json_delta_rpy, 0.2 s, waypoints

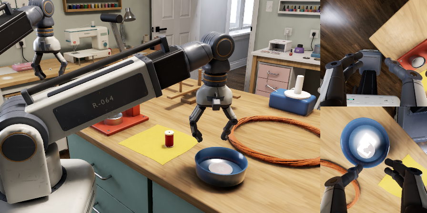R 212 -602 983, 0 -1 -100, 6 100 -1, 50, tips 0 -34 145, 12 33 147, -12 33 146. L 572 -49 1058, 0 0 -100, 0 -100 0, 50, tips 0 35 146, 12 -33 147, -12 -33 147. Camera -485 -453 1346, 93 -1 -37, -1 -100 0

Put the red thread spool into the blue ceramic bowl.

{"right": {"position": {"x": 44.1, "y": 40.8, "z": 3.7}, "rotation": {"roll": 0.5, "pitch": -0.6, "yaw": 0.0}, "thumb": {"thumb_x": 0.0, "thumb_y": 0.0, "thumb_z": -0.1}, "index": {"index_x": 0.0, "index_y": 0.3, "index_z": 0.1}, "middle": {"middle_x": 0.0, "middle_y": 0.7, "middle_z": 0.7}}, "left": {"position": {"x": 0.2, "y": -0.1, "z": -0.1}, "rotation": {"roll": -0.1, "pitch": 0.0, "yaw": 0.0}, "thumb": {"thumb_x": 0.0, "thumb_y": 0.0, "thumb_z": 0.1}, "index": {"index_x": 0.0, "index_y": -0.4, "index_z": -0.3}, "middle": {"middle_x": 0.0, "middle_y": -0.4, "middle_z": -0.3}}}
